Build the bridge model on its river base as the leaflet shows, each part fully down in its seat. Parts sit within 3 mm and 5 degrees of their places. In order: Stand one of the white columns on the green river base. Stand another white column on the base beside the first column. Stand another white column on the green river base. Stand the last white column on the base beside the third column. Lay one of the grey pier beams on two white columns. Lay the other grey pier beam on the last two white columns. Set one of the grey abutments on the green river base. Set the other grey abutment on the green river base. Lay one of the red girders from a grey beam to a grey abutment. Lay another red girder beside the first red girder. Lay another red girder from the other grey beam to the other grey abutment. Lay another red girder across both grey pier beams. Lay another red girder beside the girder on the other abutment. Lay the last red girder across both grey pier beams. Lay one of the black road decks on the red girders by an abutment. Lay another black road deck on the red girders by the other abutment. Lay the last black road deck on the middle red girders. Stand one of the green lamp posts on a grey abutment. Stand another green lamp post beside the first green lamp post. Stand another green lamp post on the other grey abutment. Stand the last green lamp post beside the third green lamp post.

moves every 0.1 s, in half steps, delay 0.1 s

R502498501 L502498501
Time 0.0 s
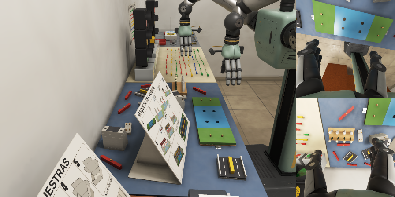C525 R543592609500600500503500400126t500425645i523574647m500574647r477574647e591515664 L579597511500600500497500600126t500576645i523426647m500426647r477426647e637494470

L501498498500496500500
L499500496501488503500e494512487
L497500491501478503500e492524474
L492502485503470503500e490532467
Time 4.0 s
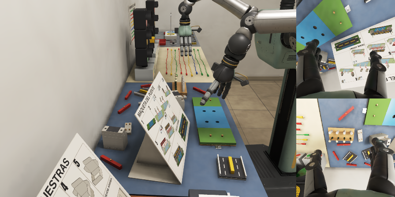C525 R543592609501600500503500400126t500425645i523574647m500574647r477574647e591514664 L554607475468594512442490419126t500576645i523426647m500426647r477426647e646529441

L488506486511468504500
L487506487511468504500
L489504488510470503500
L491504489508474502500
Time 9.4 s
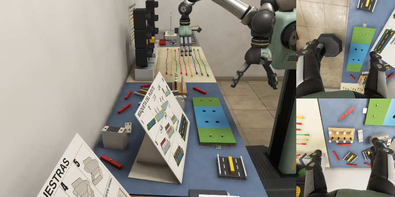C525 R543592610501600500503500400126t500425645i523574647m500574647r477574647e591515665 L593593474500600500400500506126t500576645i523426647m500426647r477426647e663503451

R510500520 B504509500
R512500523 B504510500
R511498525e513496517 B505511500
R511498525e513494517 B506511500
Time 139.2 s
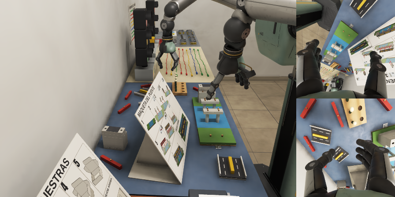C525 R517611591501600500595499468054t500463645i523535647m500535646r477536646e571510633 L561590455505597525411515458126t500576645i523426647m500426647r477426647e610520386

L494490487482496503500e481456519
L496490485482494503500e485460519
L497490482482494503500e487462518
L497490480484494503500e491464518
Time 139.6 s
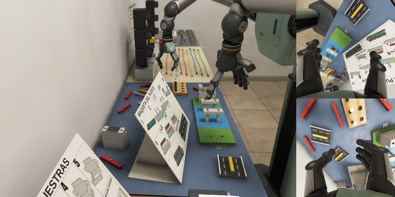C525 R517611591501600500595499468054t500463645i523535647m500535646r477536646e571509633 L559588452502599512412508453126t500576645i523426647m500426647r477426647e607511389

L497490482486494502500e492468515
L497492484488496502500e494474513
L498492486490496502500e496478513
L498492488492496501500e497482509
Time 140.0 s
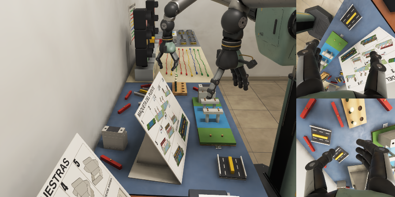C525 R517611591501600500595499468054t500463645i523535647m500535646r477536646e571509633 L558586448501600504414503449126t500576645i523426647m500426647r477426647e606507391

L501494492e497486507
L501496496498498500500
hold
hold
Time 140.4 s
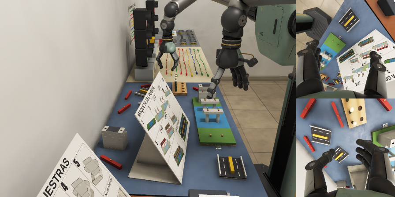C525 R517611591501600500595499468054t500463645i523535647m500535646r477536646e571509633 L558586446501600501415501448126t500576645i523426647m500426647r477426647e607504392

hold
B505500500
B514500500
B525500500
B535500500
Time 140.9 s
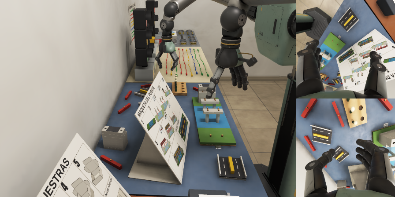C525 R514610591500600500595500468054t500463645i523535647m500535646r477536646e565510632 L555585446500600501415500448126t500576645i523426647m500426647r477426647e601504392

B543500500
B548500500
B549500500
B547500501
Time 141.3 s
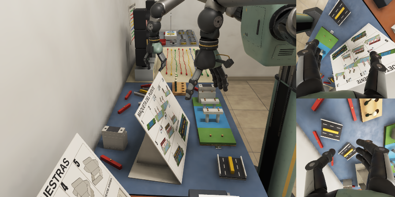C525 R493611590501600500595499468054t500463645i523535647m500535646r477536646e545509632 L534586446501600501415501448126t500576645i523426647m500426647r477426647e580504392

L508496501 B542500501
B534500500
B525500500
B514500500
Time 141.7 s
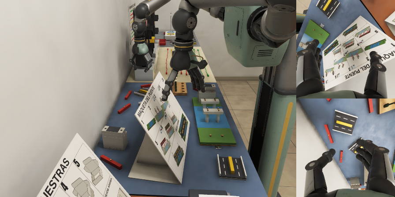C525 R477611590501600500595499468054t500463645i523535647m500535646r477536646e532509632 L519586445501600501415501448126t500576645i523426647m500426647r477426647e568504391

hold
hold
hold
hold
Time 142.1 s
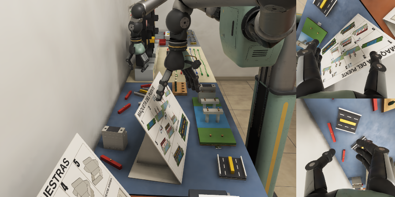C525 R475610590500600500595500468054t500463645i523535647m500535646r477536646e529509632 L516585445500600501415501447126t500576645i523426647m500426647r477426647e565504391

hold
hold
hold
hold
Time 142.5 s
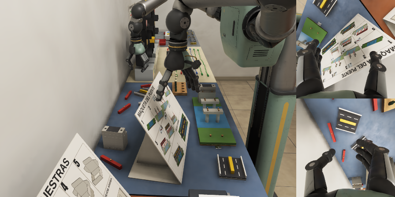C525 R474611590501600500595499468054t500463645i523535647m500535646r477536646e528509632 L515586445501600501415501448126t500576645i523426647m500426647r477426647e564504391

Rt500501500i500499500m500499500 Lt500498500i500502500m500502500r500502500
Rt500505500i500495500m500495500r500496500 Lt500495500i500505500m500505500r500505500
Rt500508500i500492500m500492500r500492500 Lt500492500i500508500m500508500r500508500
Rt500511500i500489500m500489500r500489500 Lt500490500i500510500m500510500r500510500
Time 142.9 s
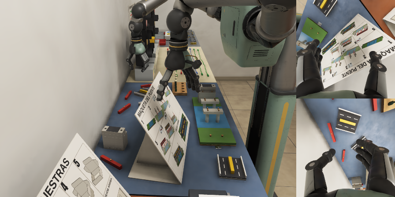C525 R474611590501600500595499468050t500465645i523533647m500533646r477534646e528509632 L516586445500600501415501447125t500572645i523430647m500430647r477430647e564504391

Rt500510500i500494500m500495500r500489500 Lt500490500i500511500m500511500r500510500
Rt500505500i500495500m500495500r500496500 Lt500491500i500511500m500511500r500511500
Rt500504500i500496500m500497500r500496500 Lt500493500i500511500m500511500r500511500
Rt500504499r500499500 Lt500494500i500511500m500511500r500511500
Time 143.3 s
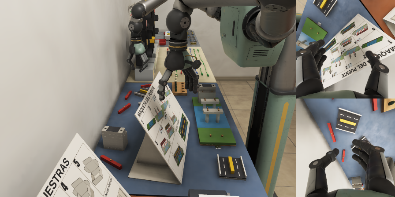C525 R474611590501600500595499468033t500474645i523526647m500525646r477524646e528509632 L516586445501600501415501448104t500563645i523441647m500441647r477440647e564504391

Rt500501500i500499500m500499500r500500501 Lt500494500i500511500m500511500r500511500
Rt500501500i500499500 Lt500493500i500511500m500511500r500511500
Rt500506498i500497499m500497499r500497499 Lt500492499i500511500m500511500r500511500
Rt500499500i500499500m500501500r500499500 Lt500491499i500512500m500512500r500512500
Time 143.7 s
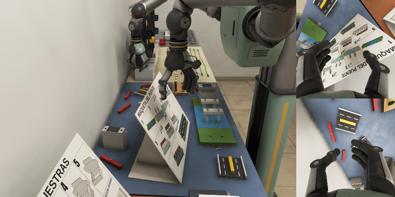C525 R474611590501600500595499468029t500476644i523523647m500523646r477524647e528509632 L516586445501600501415501447085t500556646i523454647m500454647r477453647e564504391

Rt500503499i500498499m500498499r500497499 Lt500490500i500505500m500505500r500505500
Rt500498501i500501500m500500501r500500501 Lt500490500i500505500m500505500r500505500
Lt500490500i500503500m500503500r500504500
Ri500501501 Lt500490500
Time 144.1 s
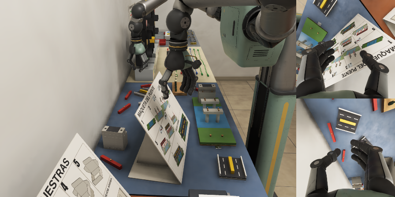C525 R474611590501600500595499468026t500478644i523521646m500522646r477522646e528509632 L516586445501600501415501447067t500547645i523463647m500463647r477462647e564504391

Lt500499500r500502500
Lt500492499i500506499m500506499r500506499
Lt500498500i500501500m500501500r500501500
Li500501500m500501500r500501500
R502500500 L500498502t500498500i500498500m500498500r500498500
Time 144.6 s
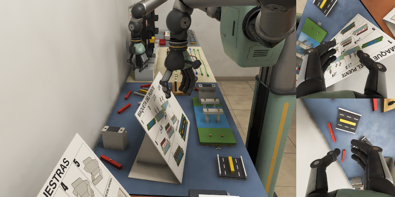C525 R474611590501600500595499468027t500477645i523522647m500522647r477522647e528509632 L516586445501600501415501447052t500537645i523468647m500468647r477468647e564504391

R499502494 L491494506500496500500e492484511
R496506488500502500500 L479488509500492500500e485470523
R491512481500504500500 L466482515498486500500e474466530
R488518476500506500500 L455476521498482500500e465470536
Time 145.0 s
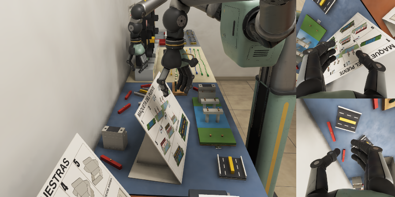C525 R473612588501600500594499467027t500477645i523522647m500522647r477522647e527510631 L512584446501600501417501444053t500536645i523466647m500466647r477466647e563501393

R487520472500506500500 L447478525500480500500e460474539
R487520470500504500500 L445482523500478502500e460480539
R487518472500504502500 L445488523500476502500e458486539
R489518471500506502500 L445494523500476502500e456490541
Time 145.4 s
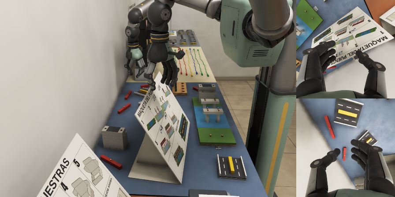C525 R470617581501600500593499464027t500477645i523522647m500522647r477522647e523512625 L500580451500600500428500431053t500536645i523466647m500466647r477466647e555495401

R487518472 L443496521500476502500
R487520472500504500500 L443498521500476500500
R487518472500506500500 L443498521500476500500
R487518472500506500500 L443498521500476502500
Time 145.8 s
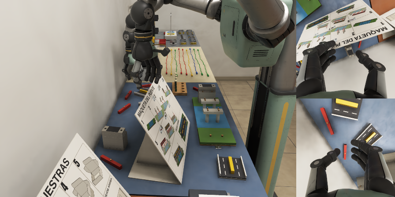C525 R467621575501600500592499460027t500477645i523522647m500522647r477522647e518516619 L487579456501600500442501419053t500536645i523466647m500466647r477466647e546493410

R487518472500506500500 L443498521500476502500
R487518470 L443498521500476502500
R487518472498504502500 L443498523500476502500
R487518472498506502500 L445500523500478500500
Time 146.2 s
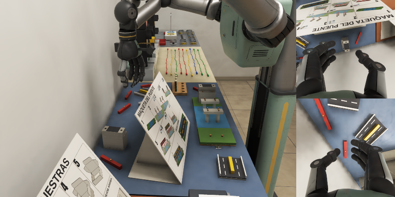C525 R464626568501600500590499457027t500477645i523522647m500522647r477522647e515519612 L473579461500600501458501409053t500536645i523466647m500466647r477466647e536494420

R487518472500506500500 L451508520500480500500e462510555
R487520472500504500500 L456520517498482502500
R487520472500504502500 L463534512498488502500
R488520476500506502500 L471546509500494502500
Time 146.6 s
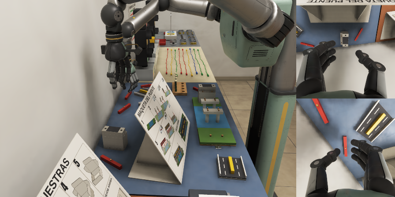C525 R460630562501600500588499453027t500477645i523522647m500522647r477522647e512523606 L462583465500600500472500404053t500536645i523466646m500466646r477466647e529496431

R490524477 L475552508500496502500
R491526481 L477554508500496500500
R494530485 L479556509500496500500
R494532487 L483558509
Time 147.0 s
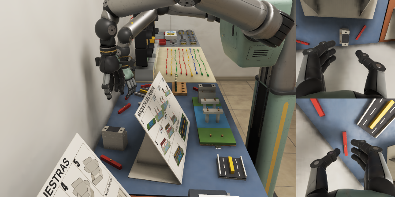C525 R458636557501600500587500451027t500477645i523522647m500522647r477522647e509528599 L455595466501600500475500403053t500536645i523466647m500466647r477466647e523503435

R494532489 L487558506500498502500
R494532489 L492558501
R494530491 L498560500
R494522491 L502562502
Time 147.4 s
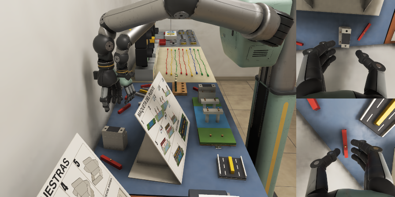C525 R456644554501600500587500451027t500477645i523522647m500522647r477522647e508534595 L452608467500600500476500403053t500536645i523466647m500466646r477466647e518512438

R499516494 L502562502
R499510496 L502560502
R500506500 L502554502
L502544500
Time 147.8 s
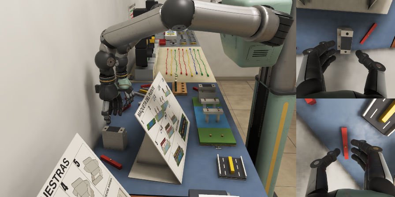C525 R455648553500600500587500451027t500477645i523522647m500522647r477522647e507537591 L452624468500600500476500403053t500536645i523466647m500466647r477466647e515522438

L504532499
L504520501
L502508502
R504498499 L502500502
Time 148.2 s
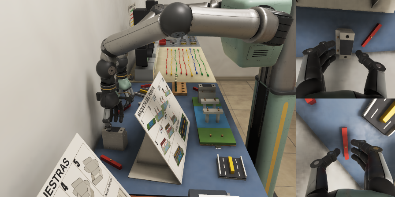C525 R455648553500600500587500451027t500477645i523522647m500522647r477522647e507537592 L452629468500600500476500403053t500536645i523466646m500466646r477466647e515525439

hold
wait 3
R502502502 L502502500
R502508500 L504508499
R502514500 L504514499
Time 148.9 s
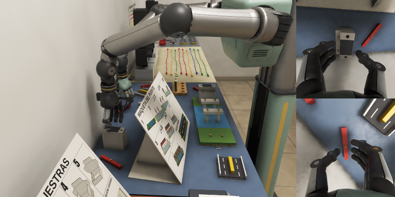C525 R455648553500600500587500451027t500477645i523522647m500522647r477522647e507538591 L452630467500600500476500403053t500536645i523466647m500466647r477466647e515526439

R502516502 L504516499
R504516501 L504518499
R504518501500502498500 L502518502
R504516501e500526488 L502514502
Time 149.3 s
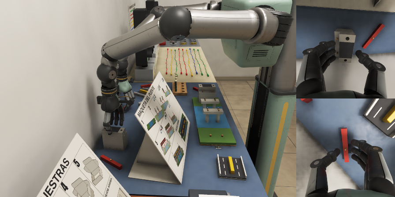C525 R455652553500600500587500451027t500477645i523522647m500522647r477522647e507540591 L453633467500600500476500403053t500536645i523466647m500466647r477466647e514528439

R504512499 L504512499
R504510499 L504508499
R502506502 L504504499
L502500500
